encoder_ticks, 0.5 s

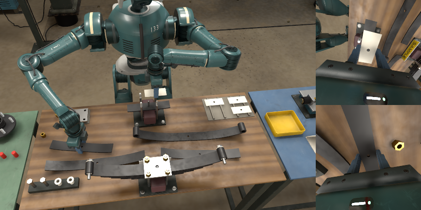R joints 84 58 -103 95 -95 71 -41, 465 -323 12, 0 0 -100, -98 19 0, 45. L joints 95 25 -83 121 -81 95 7, 324 41 195, 1 0 -100, 100 0 1, 44. Torso joints 418. Base. Camera 1069 -47 1004, -63 9 -77, 12 99 1
2998,2709,871,3126,965,2859,1578,45,3134,2328,1103,3422,1123,3134,2128,44,418,0,0,2048

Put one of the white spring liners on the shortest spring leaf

2998,2709,871,3126,965,2859,1576,35,3106,2258,1071,3388,1077,3104,2159,35,418,0,0,2048
